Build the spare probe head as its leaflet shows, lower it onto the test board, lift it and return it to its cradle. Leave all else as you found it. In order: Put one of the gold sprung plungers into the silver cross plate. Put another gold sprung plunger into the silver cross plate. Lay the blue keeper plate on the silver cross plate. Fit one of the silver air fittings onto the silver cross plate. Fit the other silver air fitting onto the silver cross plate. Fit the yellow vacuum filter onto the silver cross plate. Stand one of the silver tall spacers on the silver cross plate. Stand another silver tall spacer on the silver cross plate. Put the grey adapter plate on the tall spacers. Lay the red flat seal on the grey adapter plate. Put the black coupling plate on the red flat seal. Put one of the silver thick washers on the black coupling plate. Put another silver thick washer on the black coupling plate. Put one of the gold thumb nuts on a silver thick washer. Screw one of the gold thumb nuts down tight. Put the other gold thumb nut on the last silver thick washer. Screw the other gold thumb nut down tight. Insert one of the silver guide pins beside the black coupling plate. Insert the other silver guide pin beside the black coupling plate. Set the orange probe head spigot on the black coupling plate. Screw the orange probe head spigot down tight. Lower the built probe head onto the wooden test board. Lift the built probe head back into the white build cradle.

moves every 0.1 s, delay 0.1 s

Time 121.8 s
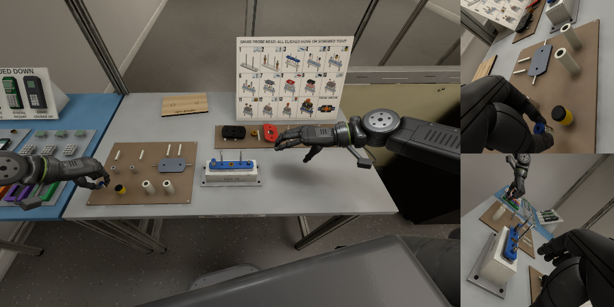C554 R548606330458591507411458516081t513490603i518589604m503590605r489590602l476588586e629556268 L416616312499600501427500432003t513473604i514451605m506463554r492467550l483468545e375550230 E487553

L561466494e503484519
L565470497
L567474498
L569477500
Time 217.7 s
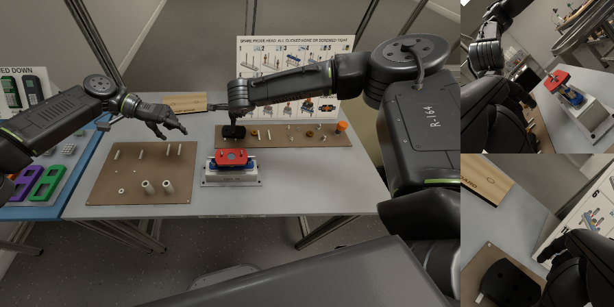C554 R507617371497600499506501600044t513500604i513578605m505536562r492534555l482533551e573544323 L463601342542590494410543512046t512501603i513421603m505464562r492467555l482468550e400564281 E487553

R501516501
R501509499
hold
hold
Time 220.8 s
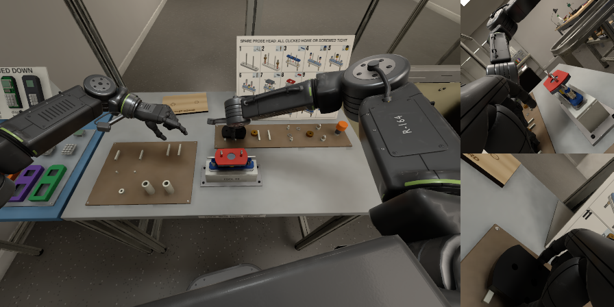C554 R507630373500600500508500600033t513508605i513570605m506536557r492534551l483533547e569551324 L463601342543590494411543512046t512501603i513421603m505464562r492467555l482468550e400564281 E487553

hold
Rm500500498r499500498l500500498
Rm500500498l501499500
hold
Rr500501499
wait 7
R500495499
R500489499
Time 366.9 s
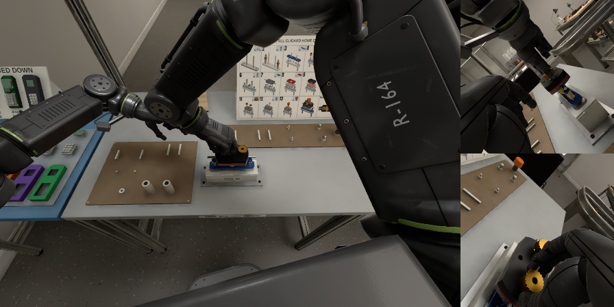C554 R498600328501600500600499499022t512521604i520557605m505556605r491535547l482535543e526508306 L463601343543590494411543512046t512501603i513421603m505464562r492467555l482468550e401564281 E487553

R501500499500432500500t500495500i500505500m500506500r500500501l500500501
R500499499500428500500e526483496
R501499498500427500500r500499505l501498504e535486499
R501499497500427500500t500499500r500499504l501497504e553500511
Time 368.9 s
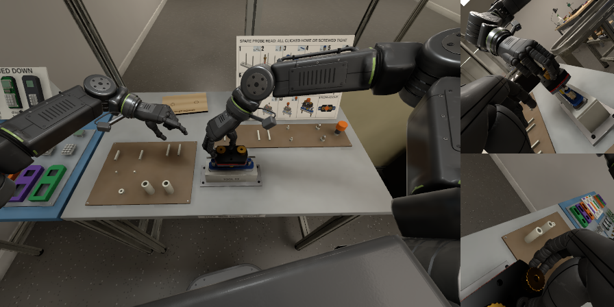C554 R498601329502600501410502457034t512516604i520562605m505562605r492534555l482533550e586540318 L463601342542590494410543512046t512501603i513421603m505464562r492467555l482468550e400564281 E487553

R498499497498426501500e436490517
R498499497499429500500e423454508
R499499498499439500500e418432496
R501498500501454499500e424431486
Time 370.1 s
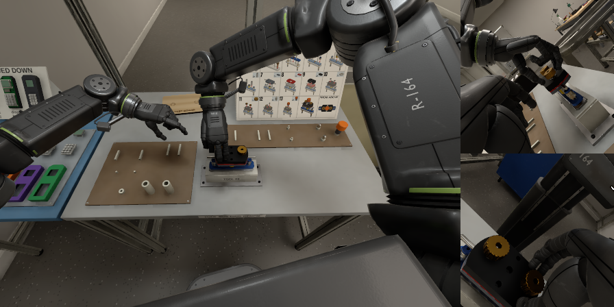C554 R498600328500600500510500401034t512516604i520562605m505562605r492534555l482533550e549522320 L463601342543590494411543512046t512501603i513421603m505464562r492467555l482468550e400564281 E487553

Ri500496500m500495500
R501500499t500504500i500496500m500495500
Rt500504500i500496500
Ri500496500m500500499
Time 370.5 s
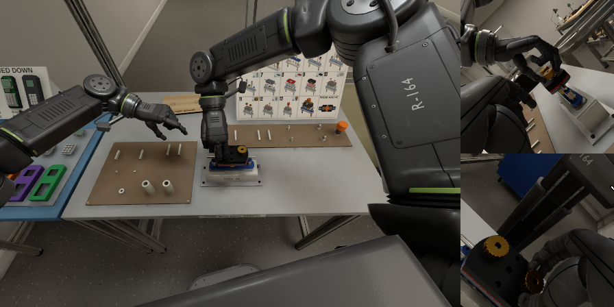C554 R498600328500600500510500401024t512521604i520558605m505557606r492534555l482533550e549522320 L463601342543590494411543512046t512501603i513421603m505464562r492467555l482468550e400564281 E487553

Rt501508498i499497499m500495498
Rt502521493i499491497m499489495r500500498l500500498
Rt503524491i498490496m499487495l501500498
Ri499489497m499487495r500500497
Rt503522492l501501498
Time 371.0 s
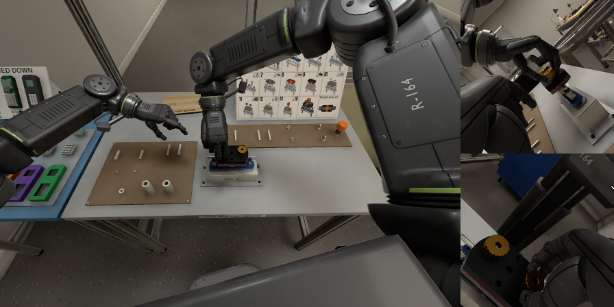C554 R498601328500600500510500401019t512524604i520555605m504555605r492534554l482533548e549522320 L463601342543590494411543512046t512501603i513421603m505464562r492467555l482468550e401564281 E487553

Rr500500498
Rt502520493i498490497m501489496r500500498l500500498
Rt502519493i498491497m501490496r500500498l500500498
Rt502517495i498492498m501491497r500500498
Rt502516495i499493498m500491497r500500498l500500498
Rl501499500
hold
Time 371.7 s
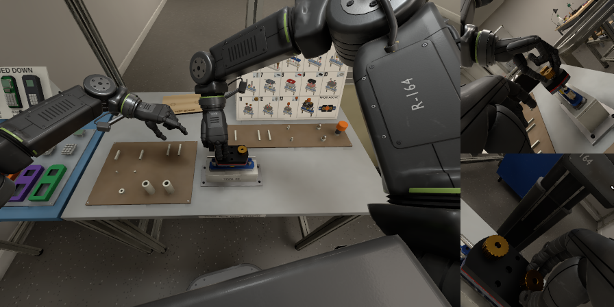C554 R498601328500600500510500401019t512523604i520555605m506555605r492534550l482533545e549522320 L463601342543590494411543512046t512501603i513421603m505464562r492467555l482468550e401564281 E487553

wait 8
R501499499500506500500
R501499499500513500500e514508504
R501500499500524500500e528514506
R502500499501534500500e541520507
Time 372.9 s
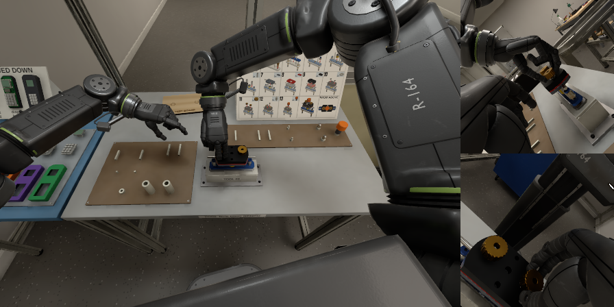C554 R498601328500600500505500400019t512523604i520555605m505555605r492534549l483532545e551522320 L463601342543590494411543512046t512501603i513421603m505464562r492467555l482468550e401564281 E487553

R502500499501546500500e554526505
R502500499501556500500e564528500
R502500499500563501500e568531495
R502499499500566501500
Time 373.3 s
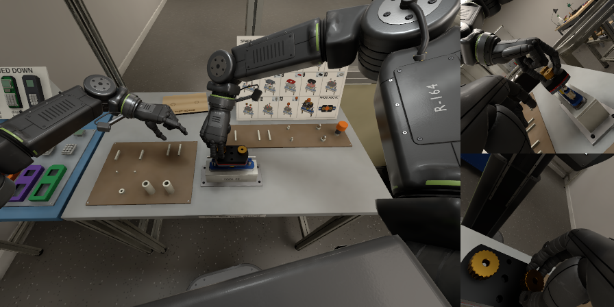C554 R498601328501600501454502411019t512523604i520555605m505555605r492534549l483532545e571531321 L463601342543590494411543512046t512501603i513421603m505464562r492467555l482468550e401564281 E487553

R501499499500566502500
R501499499500565502500e537486482
R501499499500563502500e524476482
R500500499500560502500
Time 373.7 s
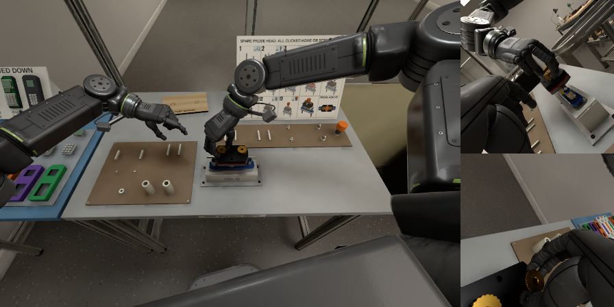C554 R498601328502600501410502457019t512523604i520555605m505555606r492534549l483532545e582530317 L463601342543590494411543512046t512501603i513421603m505464562r492467555l482468550e400564281 E487553

R500499499500552502500e474435479
R501499498500542501500e463435480
R501499497499533500500e476462488
R500500497499528500500
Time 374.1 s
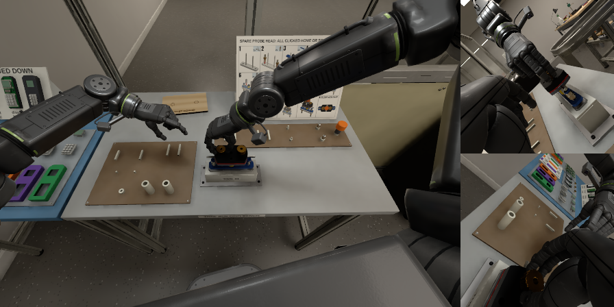C554 R498601329500600501401500516019t512523604i521555605m506555605r492534549l483532545e579514311 L463601343543590494411543512046t512501603i513421603m505464562r492467555l482468550e400565281 E487553

R501500498500529501500e521529509
R501500499501539501500e524547516
R501499500501550501500
R501499501501556501500
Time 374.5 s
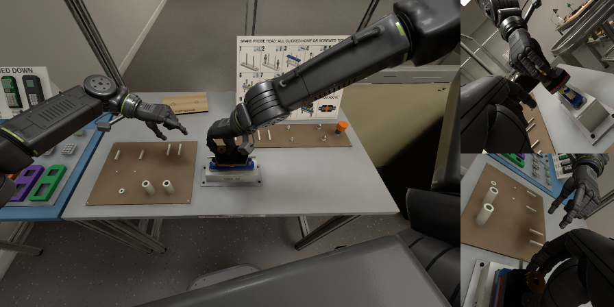C554 R498601328501600499412501547019t509524604i520554605m506556606r492534549l483532545e582517312 L463601342543590494411543512046t512501603i513421603m505464562r492467555l482468550e400564281 E487553

R501499501501556501500
R501499500501548500500e465501512
R501499499501540500500e462492508
R501499499501532500500
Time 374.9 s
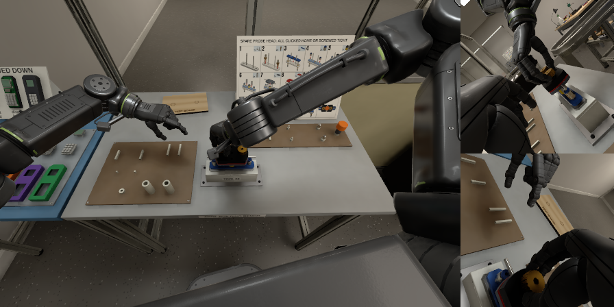C554 R498601328500600500454500589019t509524604i521554605m506556606r492534549l483532545e577524317 L463601343543590494411543512046t512501603i513421603m505464562r492467555l482468550e401564281 E487553

R501499499501525500500e471489502
R501499499500516500500
hold
hold
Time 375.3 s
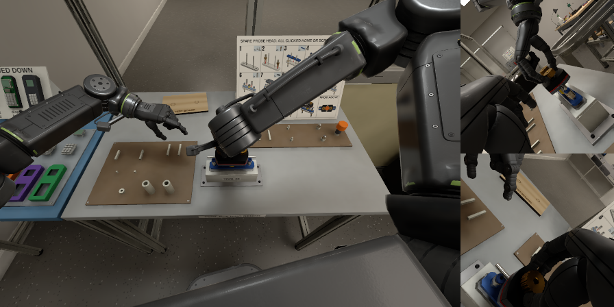C554 R498601328500600500483500599018t508524604i521554605m506556606r492534549l483532545e568520318 L463601342543590494411543512046t512501603i513421603m505464562r492467555l482468550e401564281 E487553

hold
R502499499500501500500
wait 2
R501499499t504509498i499497499m499494498
Rt500501500i500499500m500499500
Rt500499500i500501500m500501500
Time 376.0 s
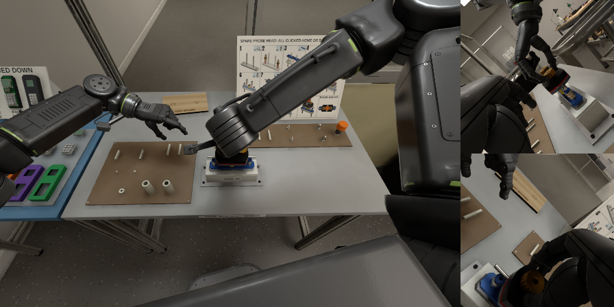C554 R498601328500600500486500599019t507524604i521554605m506556606r492534549l483532545e567520318 L463601342543590494411543512046t512501603i513421603m505464562r492467555l482468550e401564281 E487553

Rt500499500i500502500m500502500
Rt501498500i500502500m500502500
Rt501498500i500503500m500503500
Rt502492500i500508500m500508499r500500502l500500501
Rt503493500i499508500r500500503
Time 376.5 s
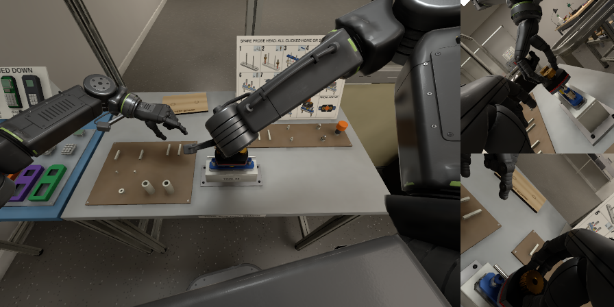C554 R498600328500600500486500599024t507521604i521557605m506558606r492534549l483532545e567520318 L463601342543590494411543512046t512501603i513421603m505464562r492467555l482468550e400564281 E487553

Rt504494500l500501503
Rl500500503
Rr500500502
Rt501500500
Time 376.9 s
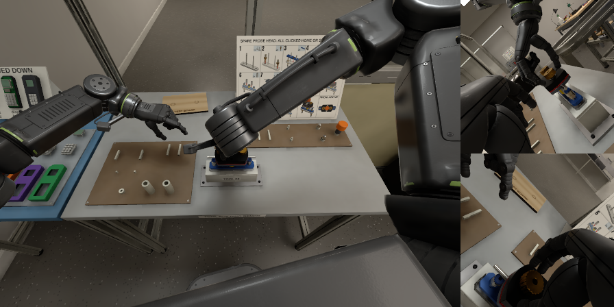C554 R498600328500600500486500599039t511514604i520565605m506565605r492534552l482533548e567520318 L463601342543590494411543512046t512501603i513421603m505464562r492467555l482468550e400564281 E487553

Rr500500502l500500501
Rl500500501
hold
Rr500500501
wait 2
Rt501504500i500496500m499495500
Rt501510500i500490500m499490500
Rt501511500i500489500m500488500
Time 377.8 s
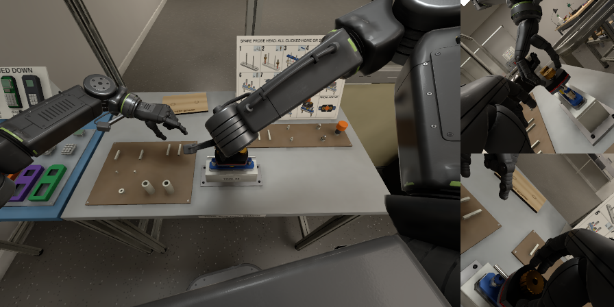C554 R498600328500600500486500599038t512514604i520564605m506565605r492533555l482532550e567520318 L463601342543590494411543512046t512501603i513421603m505464562r492467555l482468550e400564281 E487553

Rt501507499i499497499m500497499
Rt502518495i499493498m500493497r500500498l500501498
Rt503530488i498487495m499488494l501500498
Rt503532486i498484495m499486494r500500497
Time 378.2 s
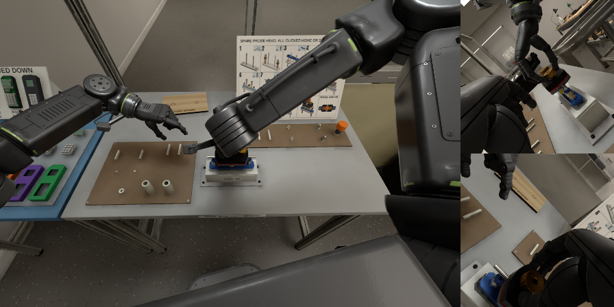C554 R498601328500600500486500599021t513523604i520557605m505557604r492533555l482533549e567520318 L463601343543590494411543512046t512501603i513421603m505464562r492467555l482468550e400564281 E487553

Ri498482494m499484493l501500498
Rt503531486m500483493r500500498
Rt502525490i498485496m501486495r500500498l500500498
Rt502521492i498489497m501490496r500500498l500500498
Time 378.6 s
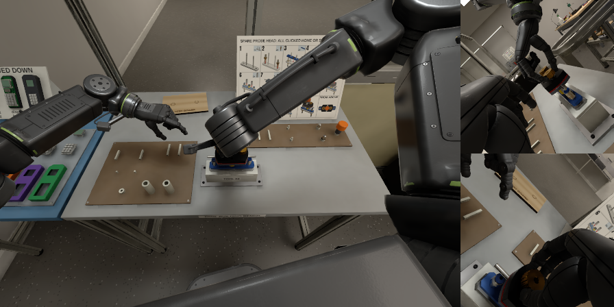C554 R498601328500600500486500599017t513525604i521555605m504555604r492533552l483533547e567520318 L463601343543590494411543512046t512501603i513421603m505464562r492467555l482468550e401564281 E487553

Ri498490497r500500498
Rt501521492m499490496r500500498l500501498
Rt501519493i498491497m499491497r500501498
Rt500517494m500492497
R500500500i498492498l500501499
Rt500514496i499493498m500494498r499501499
Rt501515496
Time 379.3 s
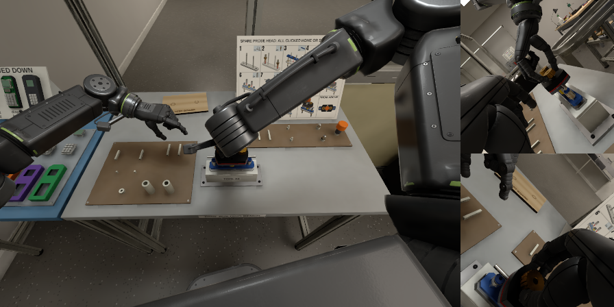C554 R498600328500600500486500599019t513523604i520555605m505555605r492534548l482534543e567520318 L463601343543590494411543512046t512501603i513421603m505464562r492467555l482468550e400564281 E487553

Rt501516495i499492498m500493498l500501499
Rt501518494m500493497r500501499
hold
Rl501498502
Rr500501500
Rl501498502
Rl501498502
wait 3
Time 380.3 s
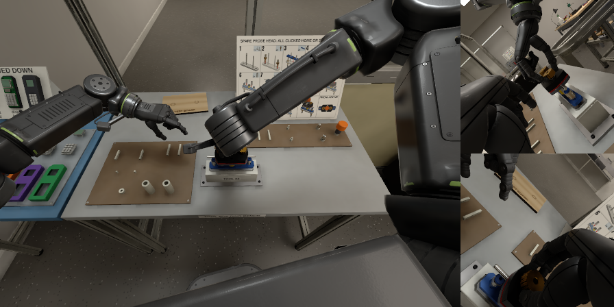C554 R498600328500600500486500599019t513524604i520555605m505555605r492536547l483532546e567520318 L463601343543590494411543512046t512501603i513421603m505464562r492467555l482468550e400564281 E487553

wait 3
R501500499500506500500e489493498
R501500499500512500500e478485495
R500500499500520500500e468479493
R500500499500526499500e461475490
R501500500500530499500e459478489
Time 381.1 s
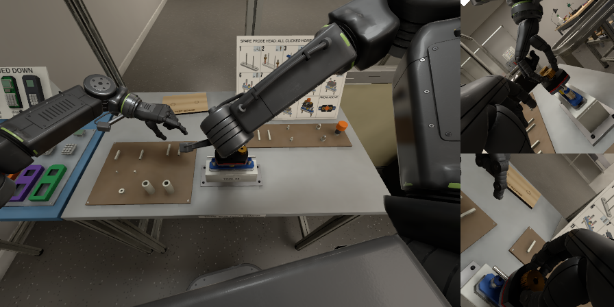C554 R498601328500600500496500600019t511524604i520555605m505556605r492536547l483532546e562516317 L463601343543590494411543512046t512501603i513421603m505464562r492467555l482468550e401564281 E487553

R501500500501530500500
R502500500501527500500e472494495
R502500500501523500500e478496496
R502500499500515500500
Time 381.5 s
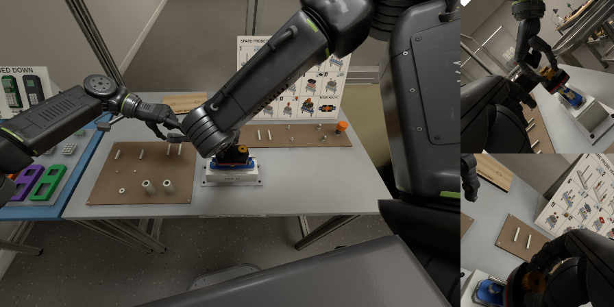C554 R498601329500600500528500596018t507524603i520554605m505556605r492536547l483532546e551511314 L463601343543590494411543512046t512501603i513421603m505464562r492467555l482468550e401564281 E487553

hold
hold
hold
hold
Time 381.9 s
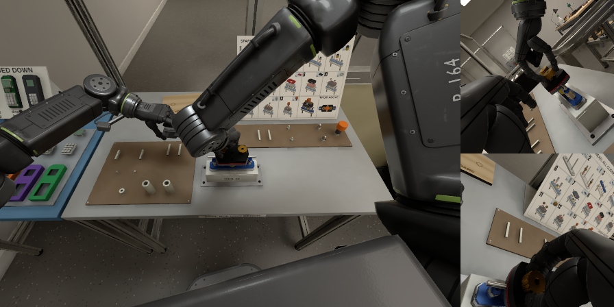C554 R498601328500600500540500592018t506525603i521554605m505556605r492536547l483532546e547510313 L463601343543590494411543512046t512501603i513421603m505464562r492467555l482468550e401564281 E487553

R502500499500505500500e491495496
R502500500500510500500e485491492
R502500500500514500500
R502499499500515500500
R502500499500511500500
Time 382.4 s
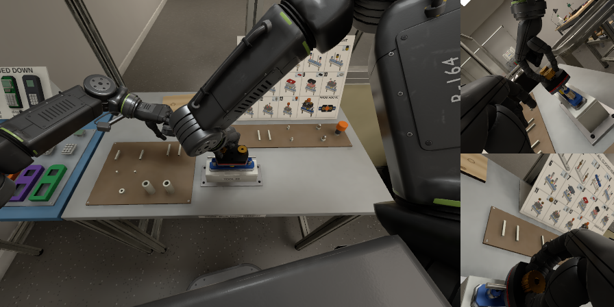C554 R498601328500600501549500587017t506525603i521554605m505556605r492536547l483532546e543508311 L463601343543590494411543512046t512501603i513421603m505464562r492467555l482468550e401565281 E487553

hold
hold
hold
R502500499500505500500e492496495
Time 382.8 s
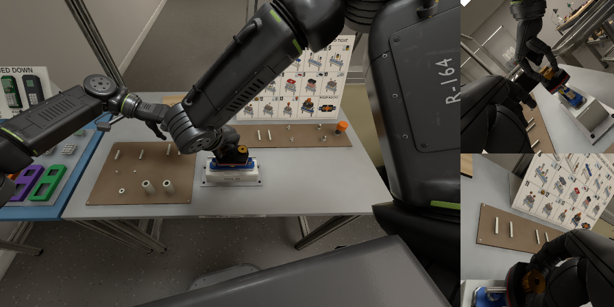C554 R498601328500600501555500583017t505525603i521554605m505556605r492536547l483532546e542508311 L463601342543590494411543512046t512501603i513421603m505464562r492467555l482468550e401564281 E487553

R502500499500510500500e486493492
R502499499500514500500
R502499499500515500500
R502500499500511500500
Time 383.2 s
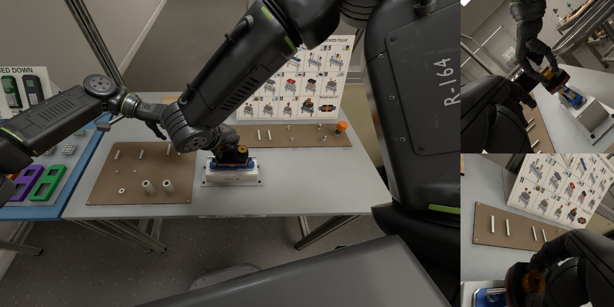C554 R498601328500600501562499579017t505525603i521554605m505556605r492536547l483532546e539506309 L463601342543590494411543512046t512501603i513421603m505464562r492467555l482468550e401564281 E487553

hold
R502499499500503500500
hold
hold
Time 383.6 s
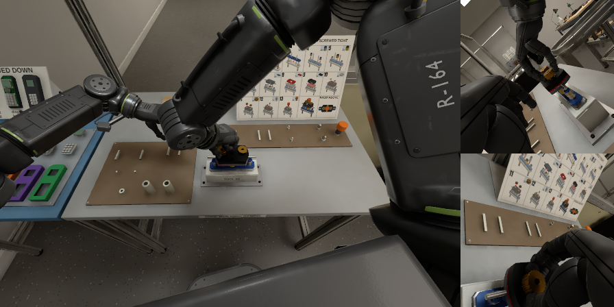C554 R498601328500600501569499572017t505525603i521553605m505556605r492536547l483532546e537507309 L463601342543590494411543512046t512501603i513421603m505464562r492467555l482468550e401564281 E487553

hold
Rt505508498i499497499m500496499
Rt500501500i500500501m500499500
Rt500499500i500501500m500501500
Rt500498500i500502500m500502500
R501500499t501498500i500502499m500503500
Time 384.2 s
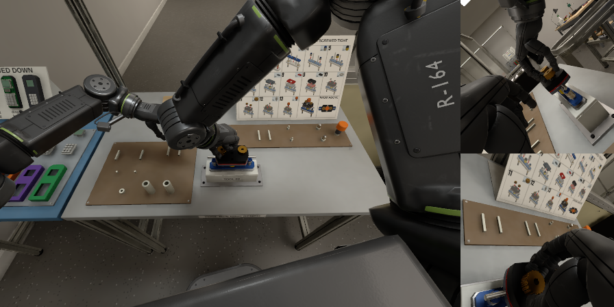C554 R498601328500600500569499572020t504524603i521555606m505557605r492536547l483532546e537507309 L463601342543590494411543512046t512501603i513421603m505464562r492467555l482468550e401564281 E487553

Rt501498500i500503500m500503500
Rt503492501i500509500m500508500r500500501l500500501
Rt505492501i499508500m500506500r500497503l500500502
Rt506493501i499506500r500498505
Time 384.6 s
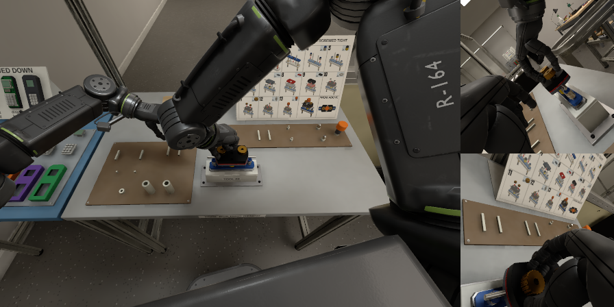C554 R498601328500600500570499572031t506519604i521561605m505563605r492536548l483532546e537507309 L463601343543590494411543512046t512501603i513421603m505464562r492467555l482468550e401564281 E487553

Rr500499503
Rt503499500r500500502l500500501
Rr500500502
R501496499l500500501
R501490499
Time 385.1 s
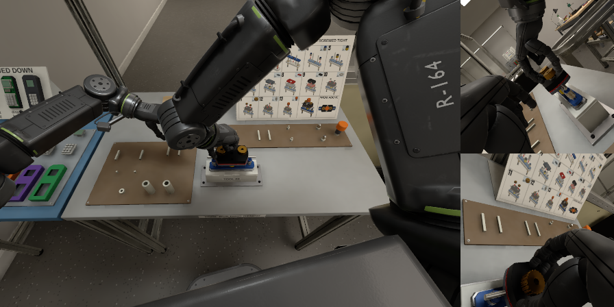C554 R498601328500600500569499572038t512514604i520565605m505565605r492534552l482532548e537507309 L463601342543590494411543512046t512501603i513421603m505464562r492467555l482468550e401564281 E487553

R501485499r500500502l500501501e504490493
R501482499e503487490
R501484499r500500502e501488490
Rl500501501e501492494
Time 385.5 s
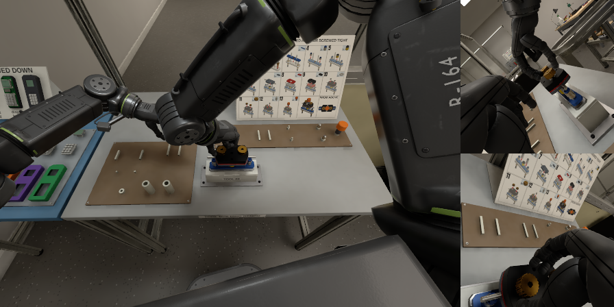C554 R498597328500600500569500572038t512514604i520565605m505565605r492534554l482532549e538504307 L463601342543590494411543512046t512501603i513421603m505464562r492467555l482468550e401564281 E487553

R501495499
hold
hold
hold
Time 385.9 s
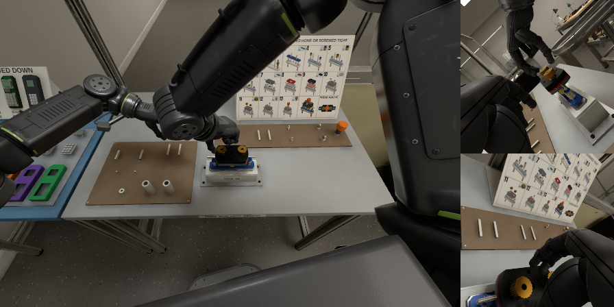C554 R498595328500600500569500572038t512514604i520565605m505565605r492534556l482533550e538502306 L463601343543590494411543512046t512501603i513421603m505464562r492467555l482468550e401564281 E487553

hold
Rt501499500i500502500m500499500
Rt500494501i498508501m500492497
Rt501485501i496516501m499479483
Rt500479500i495520499m500474467
Rt501481498i495516497m500481463
Rt500488498i496509498
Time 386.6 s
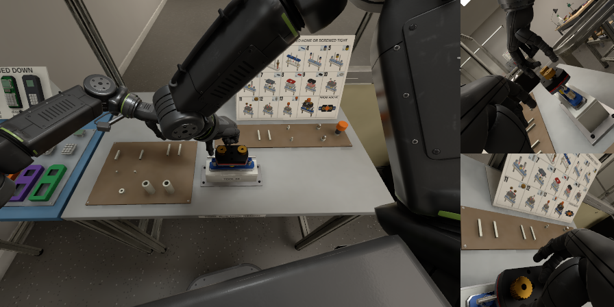C554 R498595328500600500569499572049t513501605i517580606m504545589r492534556l482533550e538502306 L463601343543590494411543512046t512501603i513421603m505464562r492467555l482468550e401564281 E487553

Rm501498489
Rm500499496
hold
R504499500500499500500t500505501i500490501m500500499
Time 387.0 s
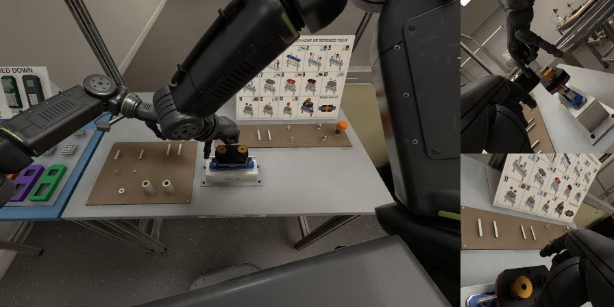C554 R498595328500600500569499572061t513489603i513589604m505537563r492534556l482533550e538502306 L463601343543590494411543512046t512501603i513421603m505464562r492467555l482468550e401564281 E487553

R508498502500497500500t500511501i500484501
R516496505500494500500t500513501i500485501
R524495509500491500500t500513500i500488500
R534494512500489500500t500512500i500487500
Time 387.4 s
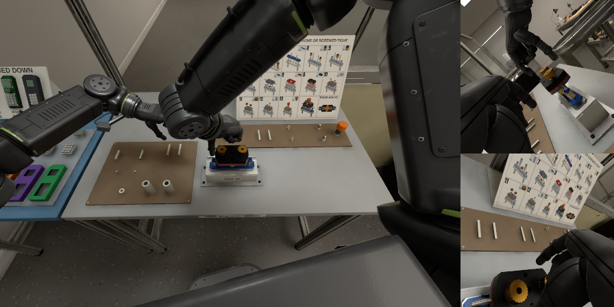C554 R501594329500600500567500575042t513501604i513573605m505537563r492534556l482533550e540501306 L463601343543590494411543512046t512501603i513421603m505464562r492467555l482468550e401564281 E487553

R542494515500488500500t500513500i500488500
R551495518500488500500t500512500i500489500e554494496
R558496521500487500500t500510500i500495500e561496493
R564498523500487500500t500509500i500496500e573505493
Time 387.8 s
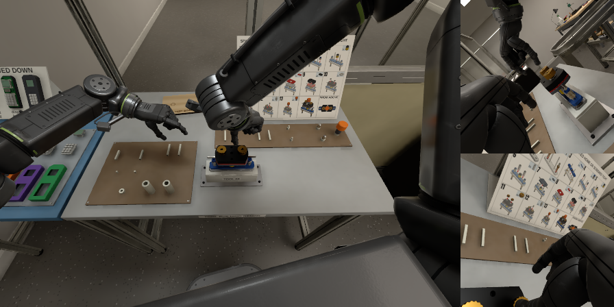C554 R514592335500600500556500583021t513515604i513559605m505537563r492534556l482533550e554499305 L463601342543590494411543512046t512501603i513421603m505464562r492467555l482468550e401564281 E487553

R567499525500487500500t501507499i501490498m500500499r500500499e585519494
R569502525500488500500t500499500i500498500m500500499r499500500e596538493
R569505526500488499500t500502500i500498500r499500500e599553488
R570508526501488499500t501515496i502488496m500500499r500500499l500500499e596564479
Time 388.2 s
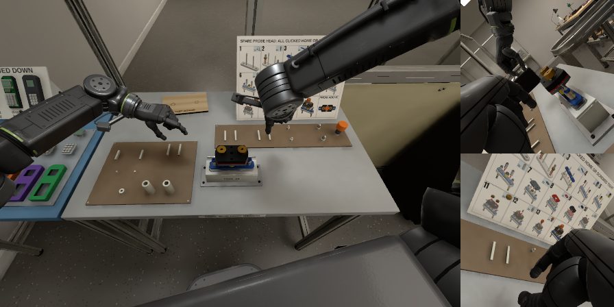C554 R535592343499600499543501590012t513521604i514554605m505537562r491534555l482533550e580503303 L463601343543590494411543512046t512501603i513421603m505464562r492467555l482468550e400564281 E487553

R569510526501488499500t499501500i499502500m500500501r501500500l501500500e586569471
R569512525501488499500t500498501m500500501e573568464
R568515524501488499500t499493502r500500501e561570460
R567518524501488499500i499504501e548569460
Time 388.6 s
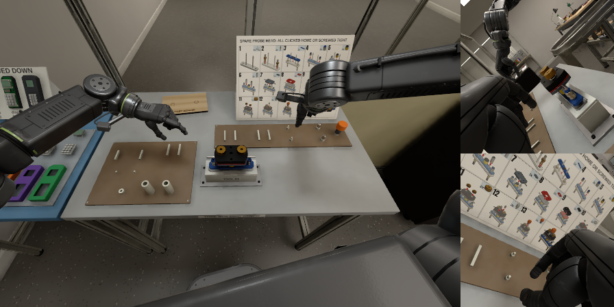C554 R556595352500600500530501595009t513524604i513554605m505537562r492534555l483533550e609524294 L463601343542590494410543512046t512501603i513421603m505464562r492467555l482468550e400564281 E487553

R566522524501488499500e536562462
R565526524501488499500e525549467
R562531523501488499500e517535474
R554534519501488499500e510524483
